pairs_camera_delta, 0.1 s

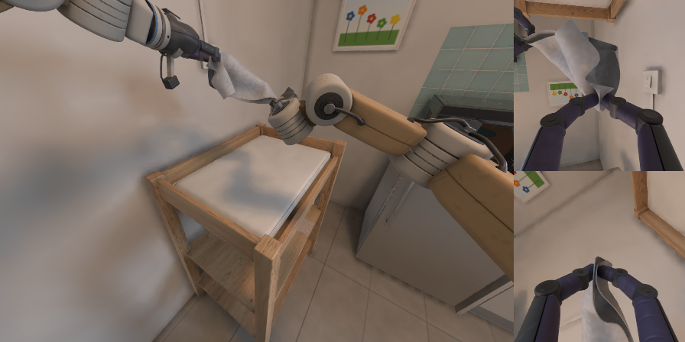R 69 -211 533, 2 -50 87, -54 72 43, 0, tips 0 -8 145, 0 4 144. L -114 -277 419, 35 -28 89, -93 -20 30, 0, tips 0 9 145, 0 -8 146. Head -10 33. Camera 1305, 0 -84 -55

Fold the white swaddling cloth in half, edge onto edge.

R: position x=+8 y=-16 z=-13 rotation rx=+1.0 ry=+4.4 rz=-8.1 thumb thumb_x=+0 thumb_y=+12 thumb_z=-6 index index_x=+0 index_y=-16 index_z=-8 | L: position x=-9 y=+8 z=+5 rotation rx=+0.0 ry=+1.2 rz=+0.8 thumb thumb_x=+0 thumb_y=-7 thumb_z=-3 index index_x=+0 index_y=+10 index_z=-4
